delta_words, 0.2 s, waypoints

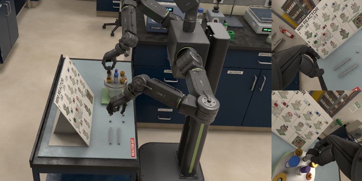R -70 931 1532, -2 100 1, -100 -2 1, 15, tips 12 25 104, 20 53 105, 5 53 106, -8 34 52, -18 34 47. L -9 940 1163, 0 100 0, 100 0 4, 33, tips 12 -17 104, 20 -62 106, 5 -62 105, -8 -34 55, -18 -33 50. Base. Camera 1146, 5 57 82, 100 -8 0

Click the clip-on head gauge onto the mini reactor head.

R up 2 tipaway 0 close 3t500501500i500499500m500499500r500500500l500500500 L right 0 close 1t500500500i500500500m500500500l500500500 B500500500
